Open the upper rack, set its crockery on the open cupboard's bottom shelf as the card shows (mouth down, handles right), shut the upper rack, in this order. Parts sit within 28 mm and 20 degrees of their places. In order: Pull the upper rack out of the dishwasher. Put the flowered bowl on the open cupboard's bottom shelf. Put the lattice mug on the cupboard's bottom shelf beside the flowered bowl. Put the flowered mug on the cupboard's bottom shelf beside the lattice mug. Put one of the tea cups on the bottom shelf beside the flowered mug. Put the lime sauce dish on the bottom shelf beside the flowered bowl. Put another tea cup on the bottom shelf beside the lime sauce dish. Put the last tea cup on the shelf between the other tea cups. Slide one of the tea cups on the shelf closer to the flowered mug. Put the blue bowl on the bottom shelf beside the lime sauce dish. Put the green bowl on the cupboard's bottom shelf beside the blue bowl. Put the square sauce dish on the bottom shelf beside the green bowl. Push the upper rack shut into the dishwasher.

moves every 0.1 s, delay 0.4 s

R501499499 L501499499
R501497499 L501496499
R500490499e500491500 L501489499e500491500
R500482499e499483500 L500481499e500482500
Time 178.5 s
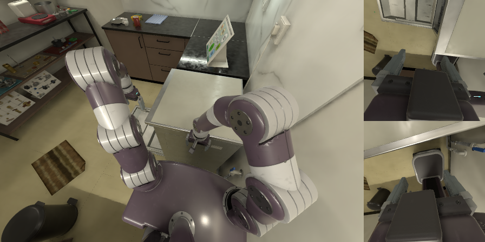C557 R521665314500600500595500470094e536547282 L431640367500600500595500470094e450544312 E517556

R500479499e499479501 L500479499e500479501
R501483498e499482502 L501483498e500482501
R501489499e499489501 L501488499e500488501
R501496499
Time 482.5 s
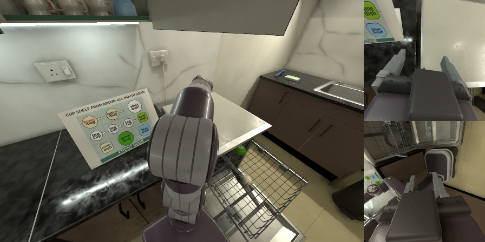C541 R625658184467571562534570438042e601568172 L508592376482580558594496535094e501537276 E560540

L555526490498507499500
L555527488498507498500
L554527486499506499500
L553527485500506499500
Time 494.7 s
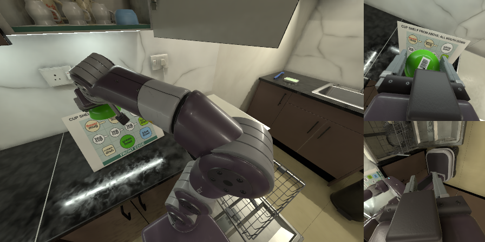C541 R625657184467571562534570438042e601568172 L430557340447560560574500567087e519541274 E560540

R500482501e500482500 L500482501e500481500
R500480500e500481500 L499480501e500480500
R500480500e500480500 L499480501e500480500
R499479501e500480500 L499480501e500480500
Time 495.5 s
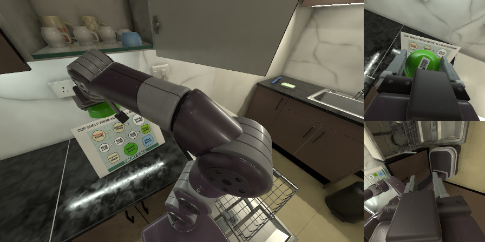C541 R625656184467571562534570438042e601568172 L430556340447560560574500567087e519540274 E560540

R499479501e500480500 L499480501e500480500
R499480501e500480500 L500480501e500480500
R500479500e500480500 L500480501e500480500
R500480500e501481500 L499481501e500480500
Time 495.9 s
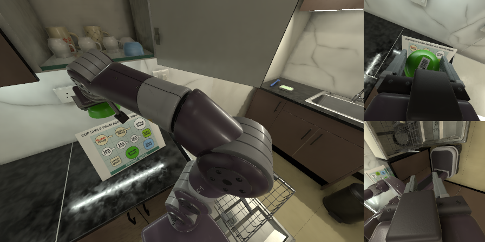C541 R625656184467571562534570438042e601568173 L430556340447560560574500567087e519540274 E560540

R500480501e500481500 L499480501e500480500
R499479501e500480500 L499479501e500480500
R499479501e500480500 L500480501e500480500
R500480500e501480500 L500481501e500480500
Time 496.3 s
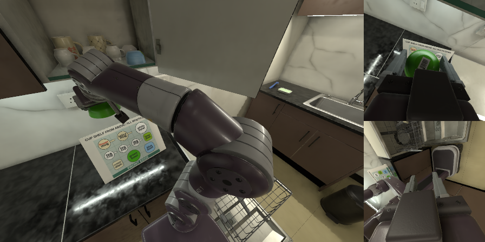C541 R625656184467571562534570438042e601568173 L430556340447560560574500567087e519540274 E560540

R500480500e501480500 L499481501e500480500
R499480501e500480500 L499480500e500480500
R499479501e500480500 L499480500e500480500
R500479501e500480500 L499480501e500480500
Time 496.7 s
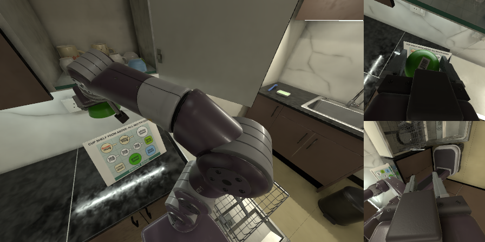C541 R625656184467571562534570438042e601568173 L430556340447560560574500567087e519541274 E560540

R500479501e500480500 L500480501e500480500
R499482501e501482499 L500483501e500481500
R499486500e502484499 L500486501e501481500
R500490500e502489499 L499490501e501485500
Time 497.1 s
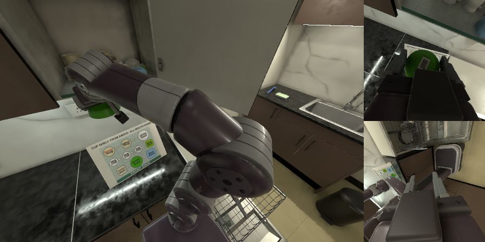C541 R625656184467571562534570438042e601568172 L430556340447560560574500567087e519541274 E560540

R500494501e501494500 L499495501e500492500
hold
hold
hold
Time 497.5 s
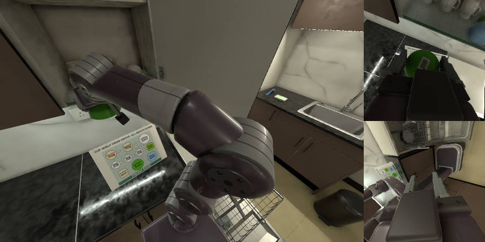C541 R625658184467571562534570438042e601568172 L430557340447560560574500567087e519540274 E560540

B501508500
B501523500
B502535500
B502539500
B502532500
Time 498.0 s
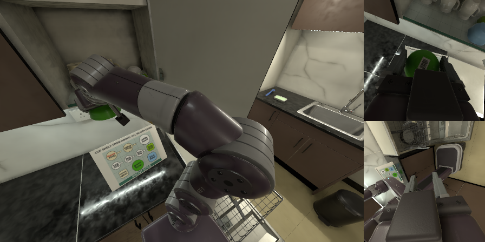C541 R625658184467571562534570438042e601568172 L430558340447560560574500567087e519539274 E560540

B501517500
hold
hold
hold
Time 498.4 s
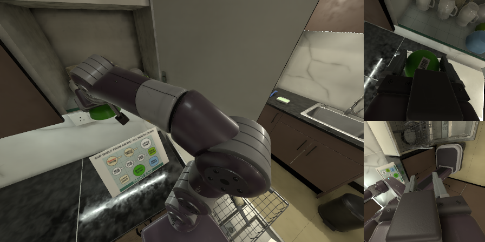C541 R625658185467571562535570438042e601567173 L429558341447560560574500567087e518539275 E560540

hold
R496496506
hold
hold
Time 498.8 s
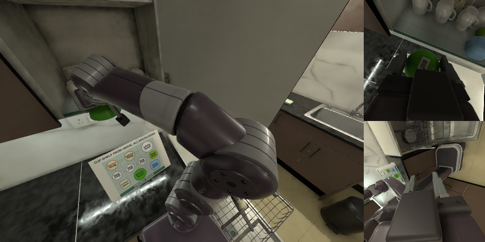C541 R625658184467571562534571438042e602568172 L430557339446560560574500567087e520540274 E560540

hold
hold
L505500509
L508501520500501500500
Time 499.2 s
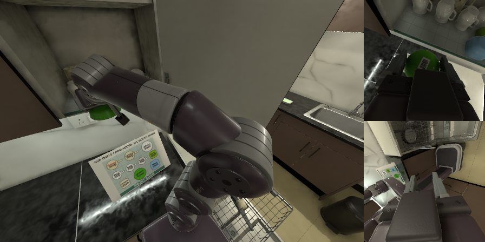C541 R625657184467571562535570438042e602568171 L429558340447560559574500567087e519539273 E560540

L510501528
L509501533500502500500
L501500535
L491500535
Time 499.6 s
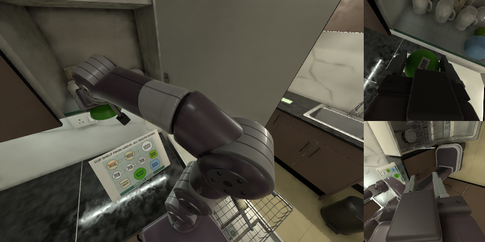C541 R625658185467571562534570438042e601568173 L430558342446560560574500567087e518539274 E560540

L485501534
L483501533
L484501528
L487501523
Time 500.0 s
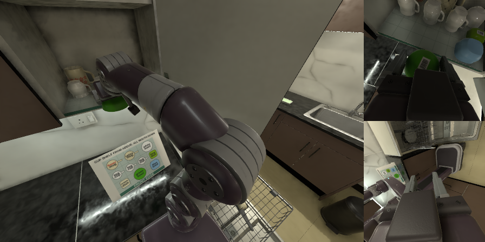C541 R625658184467571562534570438042e601568172 L433558354447560560575500566087e512538274 E560540

L489501519
L490501518
L491502516
L492504513
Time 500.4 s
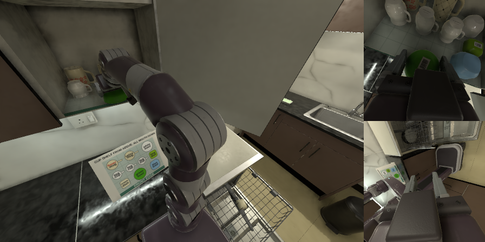C541 R625658184467571562534570438042e602568172 L427559368448560560575500566087e502537283 E560540

L495504508
L498503504500500500500
L500502501
hold
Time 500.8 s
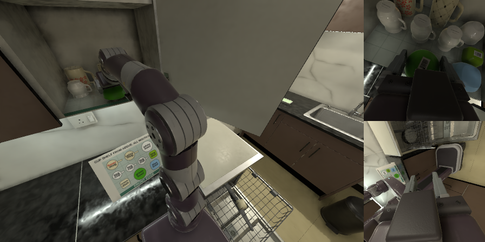C541 R625658184467571562534570438042e602568172 L423559376448560560575500566087e497538290 E560540

hold
hold
hold
L499502501
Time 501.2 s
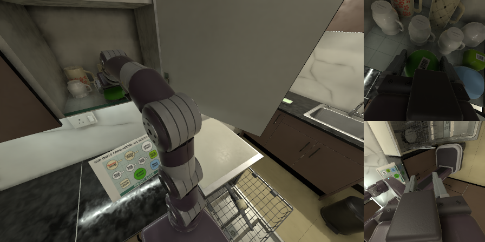C541 R625658184467571562534570438042e602568172 L422561378448560560576500566087e495538291 E560540

L498504501
L499505501
L500506501
L500506500
L500505500
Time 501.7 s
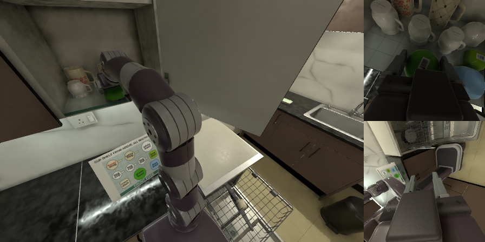C541 R625658184467571562534570438042e602568172 L421562378448560560576500566087e495538291 E560540

L500500501
L499500501
hold
hold
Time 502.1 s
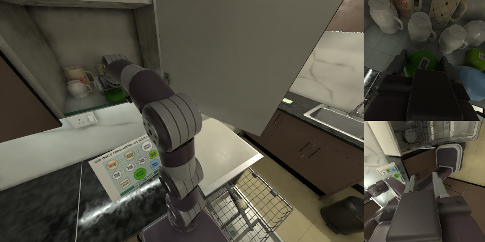C541 R625658184467571562534570438042e601568172 L421563378447559561576500566086e495538291 E560540

hold
hold
L500500500500500500514
hold
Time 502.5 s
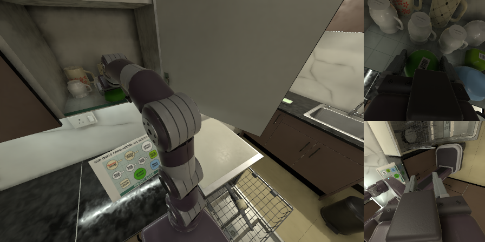C541 R625658184467571562534570438042e602568172 L421563378448560560575500566086e495538292 E560540

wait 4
L500498500
L502494498
L504491495
L507488491
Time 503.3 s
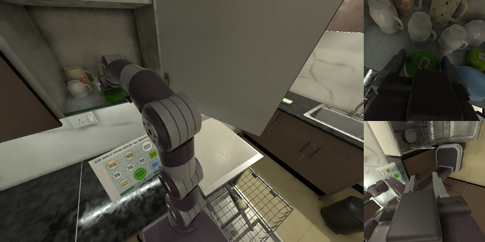C541 R625658184467571562534570438042e601568172 L421563378448560560575500566094e495538291 E560540

L511488487
L515492482499501500500
L518498478499503500500
L519506474500506500500
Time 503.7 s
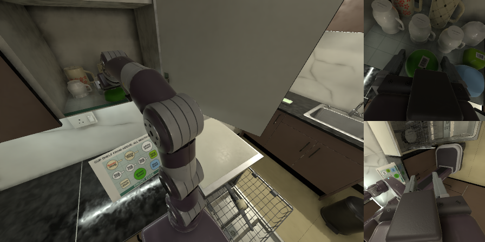C541 R625658184467571562534570438042e602568172 L423560377448560561576500566094e496538290 E560540

L518513472500509499500
L517520471499512499500
L515523473499513499500
L512519478499511499500
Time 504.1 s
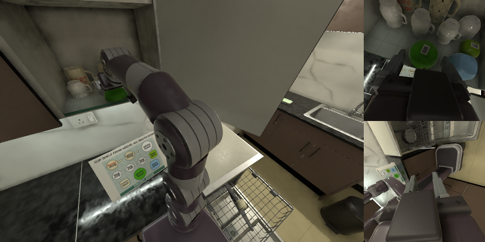C541 R625658184467571562534570438042e601568172 L430558368449560562578500563094e502537283 E560540

L508513485499508500500
L503507494
hold
L499501501500500499500
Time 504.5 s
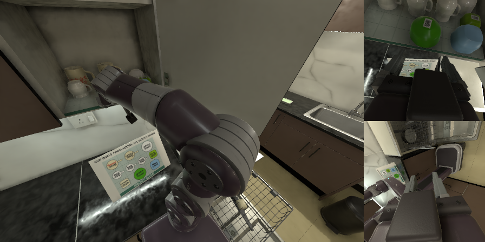C541 R625658184467571562534570438042e601568172 L437567356461560570588500548094e513538275 E560540

hold
hold
R500501501 L499501501
R500505501e500506500 L499506501e499505500
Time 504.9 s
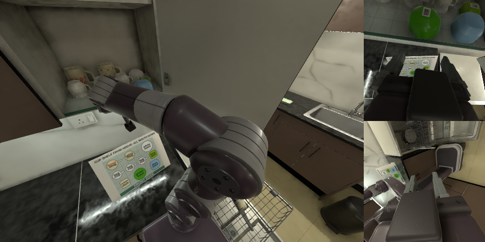C541 R625658184467571562534570438042e601568172 L439569353465560572590500544094e516539274 E560540

R499512500e499513500 L499513501e500513500
R499518500e500519500 L499519501e500519500
R500523501e502522499 L500524501e500521500
R500525501e502523499 L500525501e500521500
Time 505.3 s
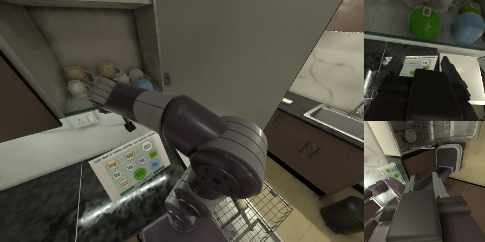C541 R625658184467571562534570438042e602568172 L439569353465560572590500544094e516539274 E560540

R499522501e500522500 L500522501e500520500
R499519500e499519500 L499520500e500519500
R499517500e500518500 L499519500e500519500
R500518501e500519500 L499519501e500520500
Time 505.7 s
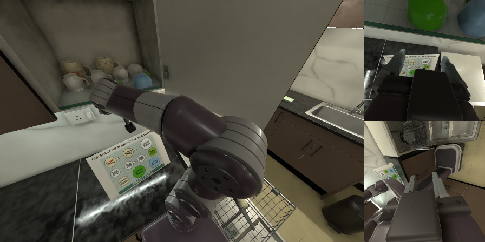C541 R625659184467571562534570438042e602567172 L439571353465560572590500544094e516538274 E560540

R500518501e500519500 L500519501e499520500
R499519501e500520500 L500519501e500520500
R499519501e500520500 L499520501e500520500
R500516500e499519501 L499518501e499520500
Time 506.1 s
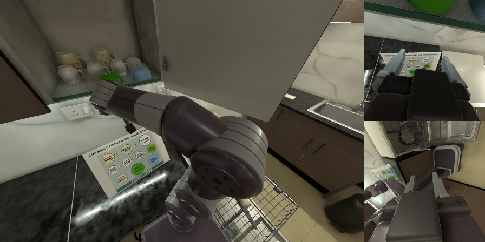C541 R625660184467571562534570438042e602568172 L439571353465560572590500544094e516538274 E560540

R500510500e498514501 L499511501e499518500
hold
hold
hold
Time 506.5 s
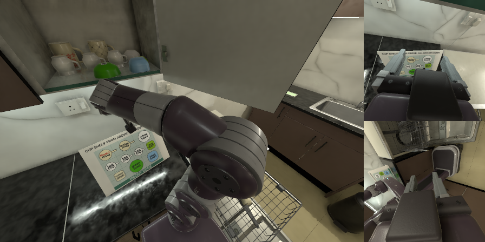C541 R625659184467571562534570438042e602568172 L439571353465560572590500544094e516538274 E560540

hold
hold
B500502500
B499512500
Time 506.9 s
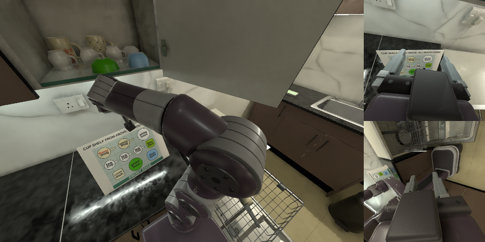C541 R625657184467571562534570438042e601567172 L439569353465560572590500544094e516539274 E560540

B498526500
B498535500
L495504507 B498533500
B499520500
hold
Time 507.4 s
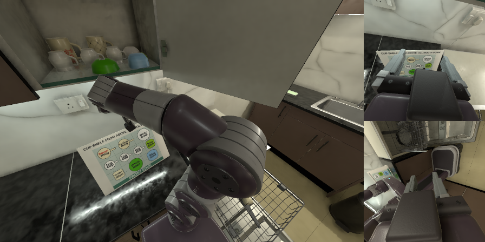C540 R625658185467571562534571438042e600568174 L438568353465560572590500544094e515539276 E560540

hold
hold
R499499502
hold
